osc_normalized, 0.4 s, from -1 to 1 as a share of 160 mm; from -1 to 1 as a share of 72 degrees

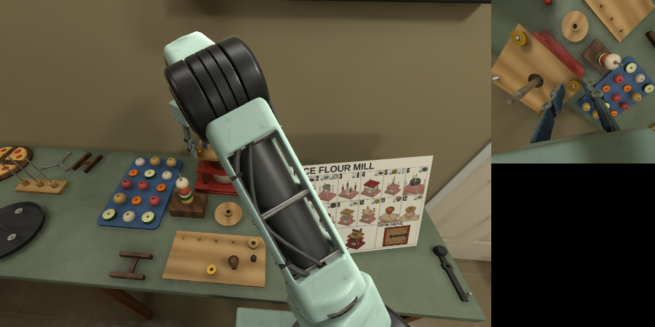R 539 332 212, 1 0 -100, -83 55 -1, 43. Base. Head 4 46. Camera 0 141 707, 69 5 -72, 7 -100 0

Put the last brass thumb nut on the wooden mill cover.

[-0.006, 0.005, 0.119, 0.000, 0.000, 0.000, 0.30, 0.000, 0.000, 0.000, 0.000, 0.000]
